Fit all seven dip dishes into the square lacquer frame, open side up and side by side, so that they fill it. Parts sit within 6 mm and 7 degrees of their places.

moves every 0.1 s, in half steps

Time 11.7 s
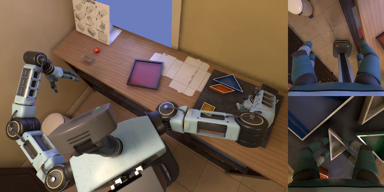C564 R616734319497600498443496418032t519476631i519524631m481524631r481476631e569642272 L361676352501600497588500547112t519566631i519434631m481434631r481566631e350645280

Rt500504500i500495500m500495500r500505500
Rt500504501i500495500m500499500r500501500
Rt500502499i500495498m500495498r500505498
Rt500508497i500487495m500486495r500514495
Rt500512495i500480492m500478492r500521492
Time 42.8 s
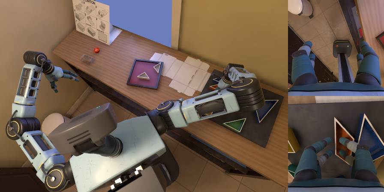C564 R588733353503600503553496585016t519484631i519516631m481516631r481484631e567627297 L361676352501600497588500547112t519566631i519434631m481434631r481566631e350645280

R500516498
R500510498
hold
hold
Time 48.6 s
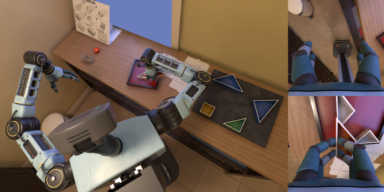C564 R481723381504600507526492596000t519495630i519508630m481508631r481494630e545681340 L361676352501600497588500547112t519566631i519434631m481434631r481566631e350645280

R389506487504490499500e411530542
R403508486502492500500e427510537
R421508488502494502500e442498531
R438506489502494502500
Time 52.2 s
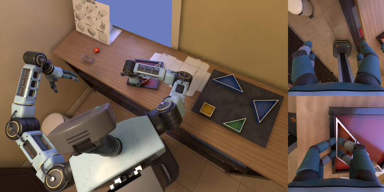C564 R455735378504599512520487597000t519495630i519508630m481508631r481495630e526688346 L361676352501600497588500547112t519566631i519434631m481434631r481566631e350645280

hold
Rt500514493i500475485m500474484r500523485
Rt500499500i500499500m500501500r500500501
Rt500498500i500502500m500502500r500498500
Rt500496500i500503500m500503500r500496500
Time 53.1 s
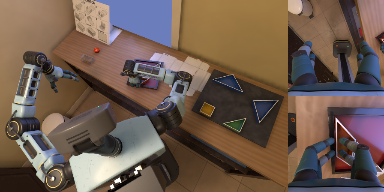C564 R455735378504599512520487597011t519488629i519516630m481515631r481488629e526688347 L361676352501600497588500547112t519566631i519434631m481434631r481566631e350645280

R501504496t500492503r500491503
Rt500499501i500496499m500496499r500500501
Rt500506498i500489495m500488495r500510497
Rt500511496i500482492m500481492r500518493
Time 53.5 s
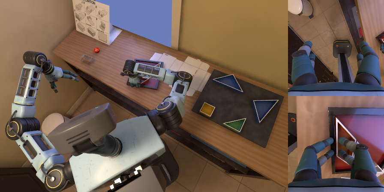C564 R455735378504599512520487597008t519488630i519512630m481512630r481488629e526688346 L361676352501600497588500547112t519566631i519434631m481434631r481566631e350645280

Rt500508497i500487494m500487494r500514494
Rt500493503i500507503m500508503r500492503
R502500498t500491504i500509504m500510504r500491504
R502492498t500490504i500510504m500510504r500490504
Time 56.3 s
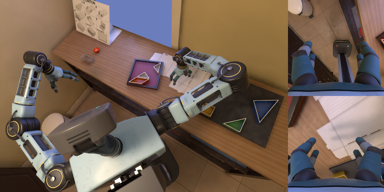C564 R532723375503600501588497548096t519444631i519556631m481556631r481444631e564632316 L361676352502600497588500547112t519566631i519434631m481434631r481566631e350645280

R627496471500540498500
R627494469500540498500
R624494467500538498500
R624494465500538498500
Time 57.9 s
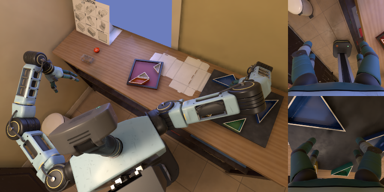C564 R615724342502600497591497459096t519444631i519556631m481556631r481444631e568628294 L361676352501600497588500547112t519566631i519434631m481434631r481566631e350645280

R604506428500536498500
R598508428498536498500
R589510434498532498500
R578510440500528498500
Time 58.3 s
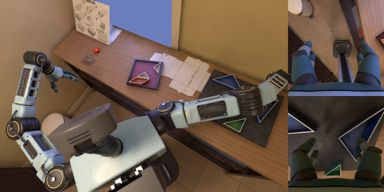C564 R631725330501600496580497441096t519444631i519556631m481556631r481444631e570637295 L361676352501600497588500547112t519566631i519434631m481434631r481566631e350645280

R565508450500524498500
R552508458500520498500
R538508470498516498500
R527508480500512498500
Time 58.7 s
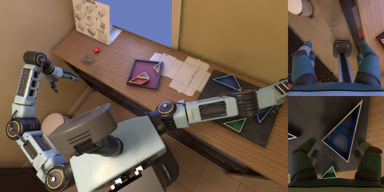C564 R640727323501600496573497432096t519444631i519556631m481556631r481444631e572646297 L361676352501600497588500547112t519566631i519434631m481434631r481566631e350645280

R518508487
R511506490500504498500
hold
hold
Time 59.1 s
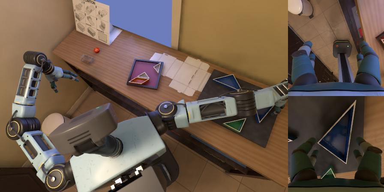C564 R642728322501600496571497430096t519444631i519556631m481556631r481444631e572650298 L361676352501600497588500547112t519566631i519434631m481434631r481566631e350645280

hold
hold
R499506496
R501516496
R501522496500500498500
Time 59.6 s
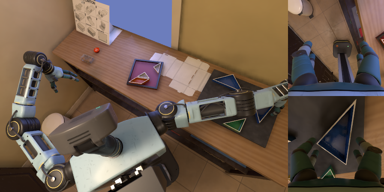C564 R642730322501600496571496430096t519444631i519556631m481556631r481444631e572651298 L361676352501600497588500547112t519566631i519434631m481434631r481566631e350645280

R502524498
R500522498e500524500 Le503500504
R500518498e500528500 Le503500504
R500514498e498520498
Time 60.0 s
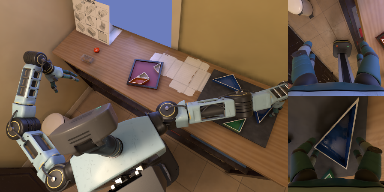C564 R643734322502600496571496430096t519444631i519556631m481556631r481444631e572655298 L361676352501600497588500547112t519566631i519434631m481434631r481566631e350645280

R498508498e502514500
R498504498
hold
hold
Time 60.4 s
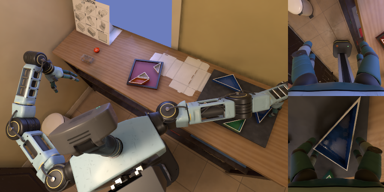C564 R643735322502600496571495430096t519444631i519556631m481556631r481444631e572656298 L361676352501600497588500547112t519566631i519434631m481434631r481566631e350645280

hold
Rt500505500i500495500m500494500r500504500
hold
Rt500505500m500494500r500504500
Rt500505500i500495500m500494500r500504500
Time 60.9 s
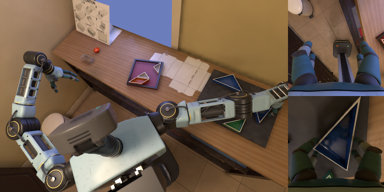C564 R643735322502600496571496430086t519449631i519551631m481550631r481448631e572656298 L361676352501600497588500547112t519566631i519434631m481434631r481566631e350645280

Rt500506500i500495500m500494500r500504500
Rt500506500i500495500m500494500r500504500
Rt500500501i500495500m500494500r500504500
Rt500499500i500495500m500499500r500504500
Rt500507500i500493500m500492500r500507500
Rt500517499i500480499m500478499r500521500
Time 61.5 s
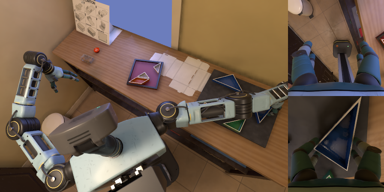C564 R643735322502600496571496430077t519453631i519546631m481546631r481451631e572656298 L361676352501600497588500547112t519566631i519434631m481434631r481566631e350645280

Rt500525498i500467496m500465495r500534497
Rt500525497i500464494m500463493r500536495
Rr500535495
hold
Rm500463493
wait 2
R500490498
R500478498
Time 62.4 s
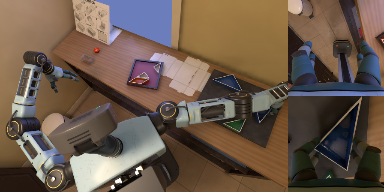C564 R643735322502600496571495430073t520456631i519545631m481545631r481454631e572656298 L361676352501600497588500547112t519566631i519434631m481434631r481566631e350645280

R500462498
R494452499500498500500
R478452513500492500500
R456460533500482500500
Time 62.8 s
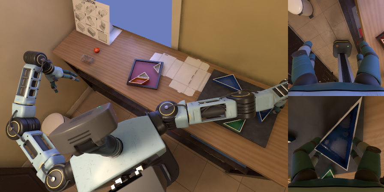C564 R642728323502600496572495431073t520456631i519545631m481545631r481454631e573650296 L361676352501600497588500547112t519566631i519434631m481434631r481566631e350645280

R435468552500474500500
R421476565500468502500
R410484572500464502500
R404490575502460502500
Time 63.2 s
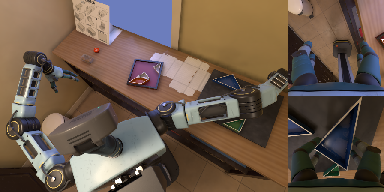C564 R630724333503600495583495444073t520456631i519545631m481545631r481454631e571638294 L361676352501600497588500547112t519566631i519434631m481434631r481566631e350645280

R398492576502458502500
R398490574502458502500
R396490572500460502500
R395490570500460502500e494484511
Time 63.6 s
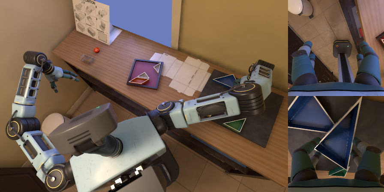C564 R613723347504600497594495466073t520456631i519545631m481545631r481454631e569631295 L361676352501600497588500547112t519566631i519434631m481434631r481566631e350645280

R393494571500460502500
R391496569502460502500
R389496567502460502500
R389496565500460502500
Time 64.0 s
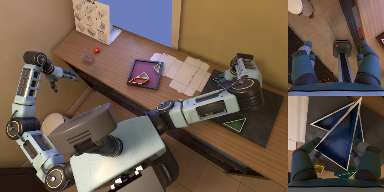C564 R595722360505600498599495489073t520456631i519545631m481545631r481454631e568629298 L361676352501600497588500547112t519566631i519434631m481434631r481566631e350645280

R388496563500460502500i501464494m501463493r501534495
R388496563500460502500i501464494m501463493r501534495
R390496563502460502500i501464494m501463493r501534495
R393496565500460502500i501464494m501463493r501534495
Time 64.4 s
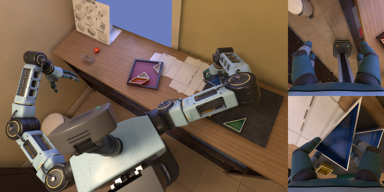C564 R576722372505600499599495513073t520456631i519545631m481545631r481454631e567630304 L361676352501600497588500547112t519566631i519434631m481434631r481566631e350645280

R392498563500462500500i501464494m501463493r501534495
R390498561500462500500i502464494m501463493r502534495
R383498558502460500500i502464494m502463493r502534495
R381496554502460502500i502464494m502463493r502534495
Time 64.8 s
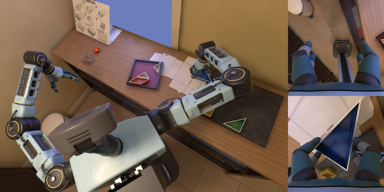C564 R557722383505600499593495535073t520456631i519545631m481545631r481454631e566635313 L361676352501600497588500547112t519566631i519434631m481434631r481566631e350645280

R381496553502460502500i502464494m502463493r502534495
R382496550502462502500i502464494m502463493r502534495
R382498548502460502500i502464494m502463493r502534495
R382496546500460500500t498523497i502464494m502463493r502534495
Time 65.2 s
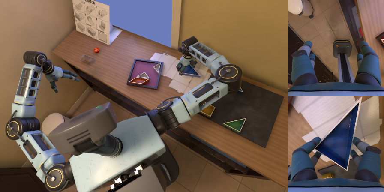C564 R537722392505600501583495556073t520456631i519545631m481545631r481454631e564646323 L361676352501600497588500547112t519566631i519434631m481434631r481566631e350645280

R380496547500460500500i502464494m502463493r502534495
R378496547500460500500i502464494m502463493r502534495
R377500545502460502500i502464494m502463493r502534495e432594571
R377502541502460502500i502464494m502463493r502534495e421580569
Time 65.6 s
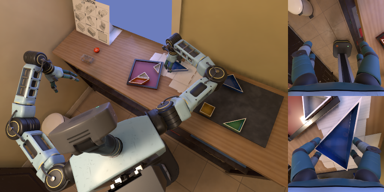C564 R516722401504600501567496574073t519456631i519545631m481545631r481454631e556663335 L361676352501600497588500547112t519566631i519434631m481434631r481566631e350645280

R378504539502458500500i502464494m502463493r502534495e415560566
R380504534502458500500i502464494m502463493r502534495
R384504534502460500500i502464494m502463493r502534495
R389504531502462500500i502464494m502463493r502534495
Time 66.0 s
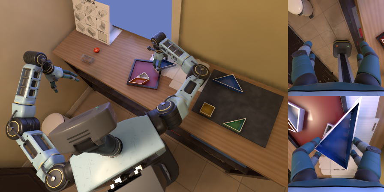C564 R496723408504600502547496588073t519456631i519545631m481545631r481454631e541673345 L361676352501600497588500547112t519566631i519434631m481434631r481566631e350645280

R401502527502466500500i502464494m502463493r502534495
R412502521502468500500i502464494m502463493r502534495
R425504515502474502500i502464494m502463493r502534495
R437504512502478502500i502464494m502463493r502534495
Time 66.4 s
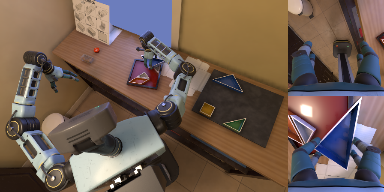C564 R480724413503600503529496596073t519456631i519545631m481545631r481454631e527675352 L361676352501600497588500547112t519566631i519434631m481434631r481566631e350645280

R453506509502484502500i502464494m502463493r502534495
R465504507502488500500i502464494m502463493r502534495
R476504504502492500500i502464494m502463493r502534495
R484502500502494500500i502464494m502463493r502534495
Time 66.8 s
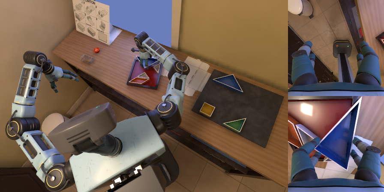C564 R472725415503600504521496598073t519456631i519545631m481545631r481454631e521675354 L361676352501600497588500547112t519566631i519434631m481434631r481566631e350645280

Ri502464494m502463493r502534495
Ri502464494m502463493r502534495
Ri502464494m502463493r502534495
Ri502464494m502463493r502534495
Ri502464494m502463493r502534495
Ri502464494m502463493r502534495
Ri502464494m502463493r502534495
R499498496i502464494m502463493r503534495
R499502496i502464494m502463493r503534495
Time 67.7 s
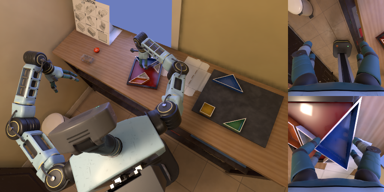C564 R471726415502600504520495598073t519456631i519545631m481545631r481454631e520676354 L361676352501600497588500547112t519566631i519434631m481434631r481566631e350645280

R501506496502502498500i503464494m502463493r503534495
R501510496i503464494m502463493r503534495
R499514496i503464494m503463493r503534495
R499520496i503464494m503463493r503534495
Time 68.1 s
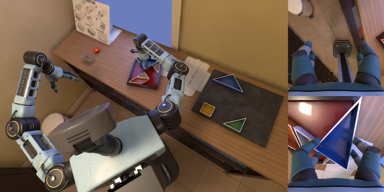C564 R472728415504600505521495598073t519456631i519545631m481545631r481454631e520676354 L361676352501600497588500547112t519566631i519434631m481434631r481566631e350645280

R499522496i503464494m503463493r503534495
R499522496i503464494m503463493r503534495
R499520496i503464494m503463493r503534495
R499516496i503464494m503463493r503534495
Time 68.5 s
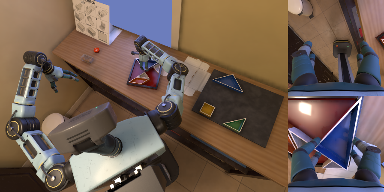C564 R471732414504600505521495598073t519456631i519545631m481545631r481454631e520678353 L361676352501600497588500547112t519566631i519434631m481434631r481566631e350645280

R500510498i503464494m503463493r503534495
Ri503464494m503463493r503534495
R500500498i503464494m503463493r503534495
Ri503464494m503463493r503534495
Ri503464494m503463493r503534495
Ri503464494m503463493r503534495
Ri503464494m503463493r503534495
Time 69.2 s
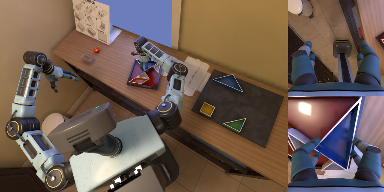C564 R471733415503600505521495598073t519456631i519545631m481545631r481454631e520678353 L361676352501600497588500547112t519566631i519434631m481434631r481566631e350645280

Ri503464494m503463493r503534495
Ri503464494m503463493r503534495
R502498498i503464494m503463493r503534495
R504500497i503464494m503463493r503534495
R504502497i503464494m503463493r503534495
R503502495i503464494m503463493r503534495
R501502496i503464494m503463493r503534495
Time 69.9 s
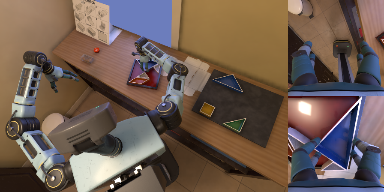C564 R472734415504600505521495598073t519456631i519545631m481545631r481454631e520678353 L361676352501600497588500547112t519566631i519434631m481434631r481566631e350645280

Ri503464494m503463493r503534495
R500500498i503464494m503463493r503534495
Ri503464494m503463493r503534495
Ri503464494m503463493r503534495
Ri503464494m503463493r503534495
Ri503464494m503463493r503534495
Ri503464494m503463493r503534495
Ri503464494m503463493r503534495
R499500496t499517499i502473497m502472497r503526498
Rt500506500i501491500m501490500r501509500
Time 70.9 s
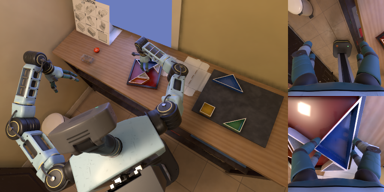C564 R472735415504600505521494598075t519455631i519546631m481546631r481453631e520678353 L361676352501600497588500547112t519566631i519434631m481434631r481566631e350645280

Rt500499500i500501500m500501500r500499500
Rt500497500i500503500m500503500r500497500
Rt500495500i500504500m500504500r500495500
Rt499490500i500508500m500508500r500491500
Rt499492500i500506500m500506500r500491500
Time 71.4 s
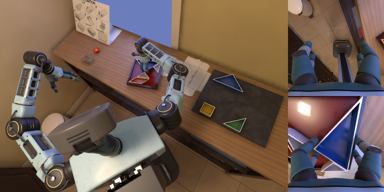C564 R472735414504600505521495598089t519447631i519552631m481552631r481446631e520679353 L361676352501600497588500547112t519566631i519434631m481434631r481566631e350645280

Rt499496500i500503500m500503500r500498500
Rt500500501r500502500
Rt500501500
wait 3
R502488498
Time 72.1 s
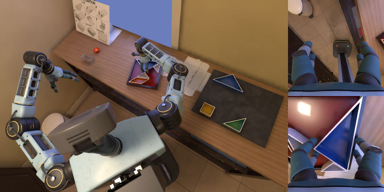C564 R472735414504600505521495598091t518446631i519554631m481554631r481446631e520679353 L361676352501600497588500547112t519566631i519434631m481434631r481566631e350645280

R502476500
R504462497
R503456495
R503464493
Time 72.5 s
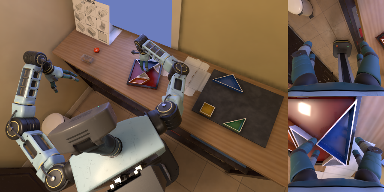C564 R472729414503600505520494598091t518446631i519554631m481554631r481446631e521677353 L361676352501600497588500547112t519566631i519434631m481434631r481566631e350645280

hold
hold
hold
hold
R528490496500502500500t500513500i500488500m500488500r500511500
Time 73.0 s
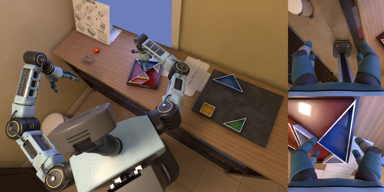C564 R473728414504600505521495598091t518446631i519554631m481554631r481446631e521676353 L361676352501600497588500547112t519566631i519434631m481434631r481566631e350645280

R557484491500504500500
R589480486498506500500t500512500i500488500m500488500r500511500
R605482482498506502500t500512500i500488500m500488500r500511500
R616486476498508502500t500512500i500488500m500488500r500511500
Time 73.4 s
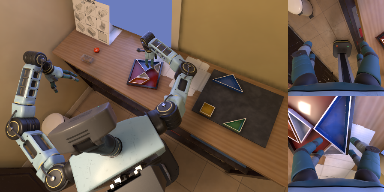C564 R485725413503600504523495597062t518462631i519540631m481540631r481459632e532674350 L361676352501600497588500547112t519566631i519434631m481434631r481566631e350645280

R621488470498508502500t500512500i500488500m500488500r500511500
R622488467498508500500t500512500i500488500m500488500r500512500
R622488465498508500500t500512500i500488500m500488500r500512500
R624490463498508500500t500507500i500488500m500488500r500513499
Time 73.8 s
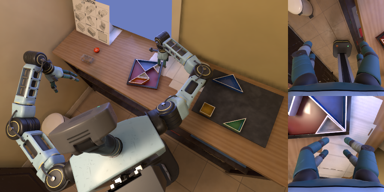C564 R505723408502600504528495596031t518478631i519526631m481525631r481473632e547669342 L361676352501600497588500547112t519566631i519434631m481434631r481566631e350645280

R624492461498510500500t500505500i500494500m500495500r500508499
R625496459498510500500t500503500i500494500m500495500r500506500
R623496457498510498500i500496499m500497499r500503499
R622496453500508498500t500508497i500486495m500486495r500513495
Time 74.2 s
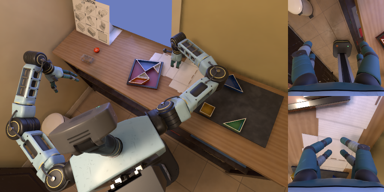C564 R527723402502600503533496594018t518483631i519517631m481518631r481481631e560658331 L361676352501600497588500547112t519566631i519434631m481434631r481566631e350645280

R620496451500508500500t500503499i500494498m500495498r500505498
R618496450500508500500t500508497i500488496m500488496r500512496
R616496448500508500500t500496502i500506503m500505503r500496503
R615496446500508500500i500507503m500506503
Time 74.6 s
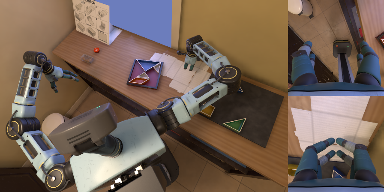C564 R547723393503600504538496593003t518489629i519508628m481509628r481491628e565645320 L361676352502600497588500547112t519566631i519434631m481434631r481566631e350645280

R617498444500510500500
R616500440498510500500
R615502434498510498500
R613504430500508498500r500499500
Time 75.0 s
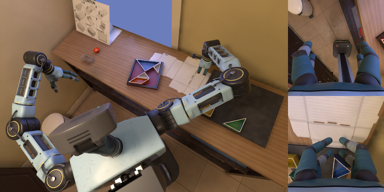C564 R567723384502600503543496590015t518484631i519516631m481516631r481485631e567636312 L361676352501600497588500547112t519566631i519434631m481434631r481566631e350645280

R609504429500508498500
R603506430500508498500
R595506433500508500500
R586508438500508500500
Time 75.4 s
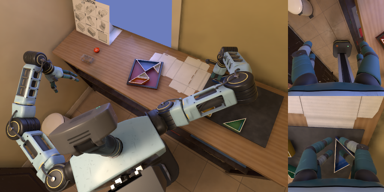C564 R585724372503600503547496588016t518484631i519516631m481516631r481484631e567632305 L361676352501600497588500547112t519566631i519434631m481434631r481566631e350645280

R575508446
R562510456498506498500
R551508464
R538508472500504498500
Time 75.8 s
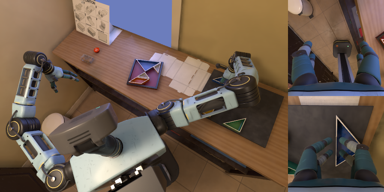C564 R597726364503600503550496587016t518484631i519516631m481516631r481484631e568633302 L361676352501600497588500547112t519566631i519434631m481434631r481566631e350645280

R527508480
R516508485
R509508493500502500500
hold
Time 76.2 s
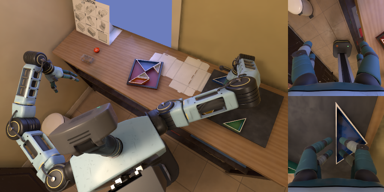C564 R601728362503600503551496586016t518484631i519516631m481516631r481484631e569634302 L361676352501600497588500547112t519566631i519434631m481434631r481566631e350645280

hold
hold
hold
R502506498
R504514497
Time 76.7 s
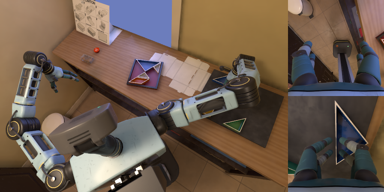C564 R601729362503600503551496586016t518484631i519516631m481516631r481484631e569634302 L361676352501600497588500547112t519566631i519434631m481434631r481566631e350645280

R504520497
R501522496
R499522496
R497522496
